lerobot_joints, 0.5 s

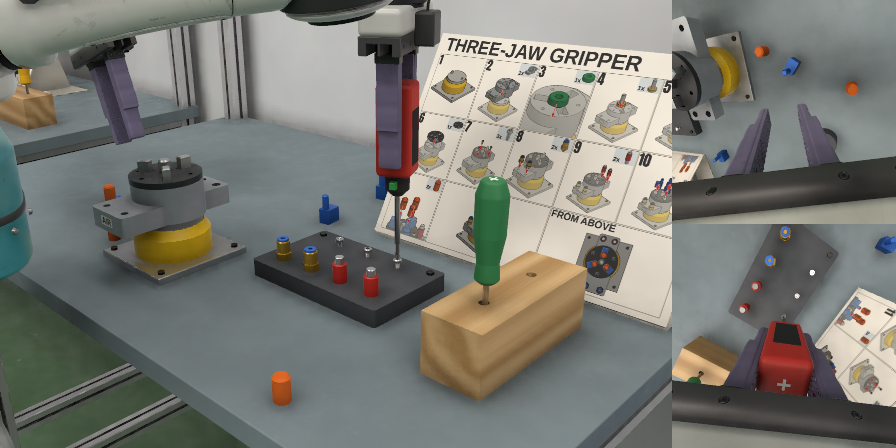R joints 98 29 -90 79 97 -96 102, 531 -157 169, 0 0 -100, 78 62 0, 42. L joints 79 88 -76 131 103 -76 56, 336 277 128, 9 -33 -94, -24 91 -35, 36. Torso joints 382. Base. Camera 53 -853 414, 46 81 -37, 86 -50 -3
{"right_j1.pos": 98.4, "right_j2.pos": 29.1, "right_j3.pos": -89.9, "right_j4.pos": 79.5, "right_j5.pos": 96.5, "right_j6.pos": -95.5, "right_j7.pos": 102.1, "right_grip.pos": 33, "left_j1.pos": 79.4, "left_j2.pos": 88.4, "left_j3.pos": -76.0, "left_j4.pos": 130.8, "left_j5.pos": 103.1, "left_j6.pos": -75.9, "left_j7.pos": 55.9, "left_grip.pos": 28, "t1.pos": 381.6, "forward.pos": 0.0, "left.pos": 0.0, "turn_left.pos": 0.0}

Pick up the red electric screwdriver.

{"right_j1.pos": 98.3, "right_j2.pos": 29.1, "right_j3.pos": -90.0, "right_j4.pos": 79.4, "right_j5.pos": 96.5, "right_j6.pos": -95.5, "right_j7.pos": 102.1, "right_grip.pos": 25, "left_j1.pos": 79.4, "left_j2.pos": 88.3, "left_j3.pos": -76.0, "left_j4.pos": 130.8, "left_j5.pos": 103.1, "left_j6.pos": -75.9, "left_j7.pos": 55.9, "left_grip.pos": 28, "t1.pos": 381.6, "forward.pos": -0.1, "left.pos": 0.0, "turn_left.pos": 0.0}
